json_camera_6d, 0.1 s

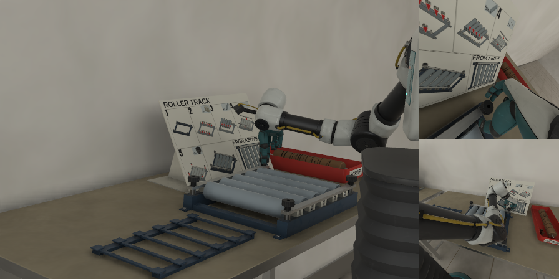R 175 61 2029, -4 98 20, 10 -19 98, 48, tips 15 15 124, 24 78 125, 6 78 125, -10 41 66, -21 39 60. Base. Camera 532, 5 -98 -19
{"arm": {"position": [0.175, 0.061, 2.029], "rotation": [-0.994, -0.062, 0.094, 0.104, -0.190, 0.976], "gripper": 0.048, "thumb": [0.015, 0.015, 0.124], "index": [0.024, 0.078, 0.125], "middle": [0.006, 0.078, 0.125], "ring": [-0.010, 0.041, 0.066], "little": [-0.021, 0.039, 0.060]}, "base": [0.000, 0.000, 0.000]}

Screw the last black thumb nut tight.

{"arm": {"position": [0.175, 0.060, 2.028], "rotation": [-0.967, -0.003, -0.256, -0.250, -0.196, 0.948], "gripper": 0.048, "thumb": [0.015, 0.015, 0.124], "index": [0.024, 0.078, 0.125], "middle": [0.006, 0.078, 0.125], "ring": [-0.010, 0.041, 0.065], "little": [-0.021, 0.039, 0.059]}, "base": [0.000, 0.000, 0.000]}
